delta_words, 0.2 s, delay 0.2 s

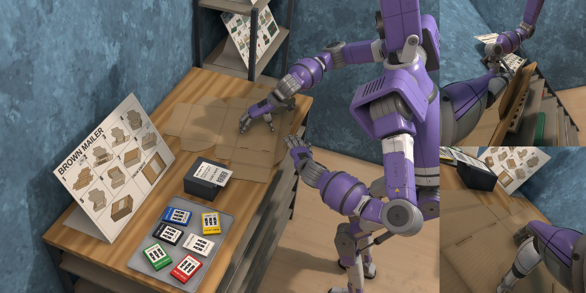R 144 1225 1408, -2 100 0, -100 -2 -7, 96, tips 15 -12 123, 21 106 124, 4 106 125, -13 107 122. L 276 1203 1193, -8 91 41, 16 42 -89, 30, tips 56 -104 74, 27 -144 97, 4 -154 102, -18 -145 97. Base. Camera 2067, 0 68 73, 100 0 0

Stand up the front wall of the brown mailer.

R right 6 down 2 away 6 cw 5t500500500i500500500m499500501r500500500 L left 61 up 21 near 23 tipnear 7 cw 6 open 1t500500500i500499499m500501500
